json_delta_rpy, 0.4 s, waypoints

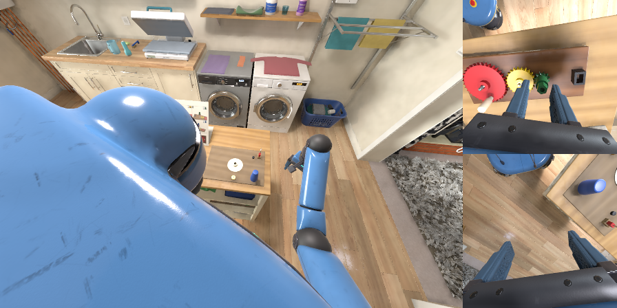R 525 92 238, 0 0 -100, 0 100 0, 94. L 100 713 86, 1 1 -100, -36 93 0, 36. Base. Camera 78 54 886, 38 42 -83, 74 -67 0

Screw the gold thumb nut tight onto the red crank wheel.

{"right": {"position": {"x": 0.3, "y": -0.3, "z": -0.1}}, "left": {"position": {"x": 95.2, "y": -127.4, "z": 10.3}, "rotation": {"roll": -0.2, "pitch": 0.2, "yaw": 1.5}, "grip": 0.45}}
